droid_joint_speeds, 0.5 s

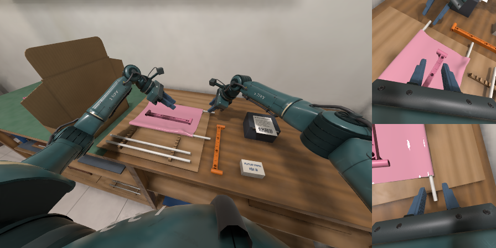R joints 84 4 -87 41 -83 54 -61, 678 36 57, 33 48 -82, 93 -3 36, 36. L joints 53 39 -29 80 -92 84 -50, 580 213 106, 25 -68 -69, -95 -32 -3, 34. Torso joints 256. Base. Head 15 42. Camera 110 22 431, 72 19 -67, 26 -97 0

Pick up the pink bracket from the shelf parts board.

[0.16, 0.45, -0.11, 0.79, 0.07, -0.09, 1.20, 0.68, 0.22, 0.00, -0.16, -0.27, -0.06, 0.30, -0.33, 0.69, -0.001, 0.000, 0.000, 0.000, 0.00, 0.00]
